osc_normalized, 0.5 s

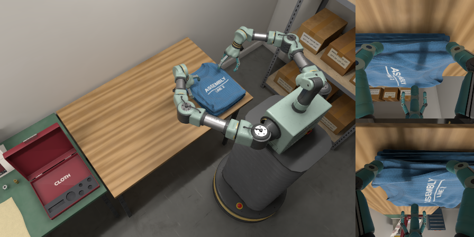R 607 -136 925, -1 38 -93, -88 44 19, 120, tips 0 -68 147, 59 34 147, -59 34 147. L 605 162 927, 1 -38 -92, 86 48 -19, 119, tips 0 67 147, 58 -34 147, -59 -34 146. Base. Camera -206 917 2445, 39 -32 -87, -60 -80 2

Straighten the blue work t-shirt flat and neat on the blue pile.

[0.012, 0.034, -0.204, 0.045, -0.002, 0.004, -0.69, 0.000, 0.000, 0.000, 0.000, 0.000, 0.000, 0.000, 0.000, 0.000, 0.010, -0.025, -0.194, -0.034, -0.006, -0.004, -0.68, 0.000, 0.000, 0.000, 0.000, 0.000, 0.000, 0.000, 0.000, 0.000, 0.000, 0.000, 0.000]
